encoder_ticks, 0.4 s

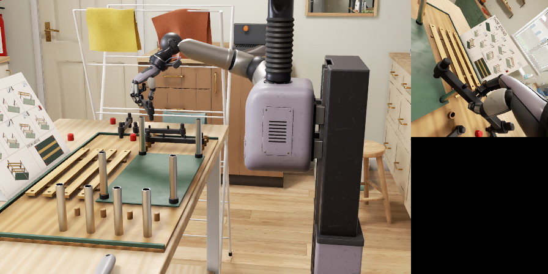R joints 132 84 66 101 -77 -71 -6, 473 -323 179, -3 2 -100, 91 41 -2, 12, tips 13 27 105, 20 51 106, 6 51 105, -8 36 48. Torso joints 729. Base. Camera 15 1358 556, 15 -95 -27, -99 -16 0
3552,3001,2794,3200,1177,1244,1976,12,13,27,105,20,51,106,6,51,105,-8,36,48,729,0,0,2048

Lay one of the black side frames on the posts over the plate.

3555,3012,2804,3176,1325,1174,1723,0,13,39,101,19,45,104,5,47,103,-8,35,48,729,0,0,2048
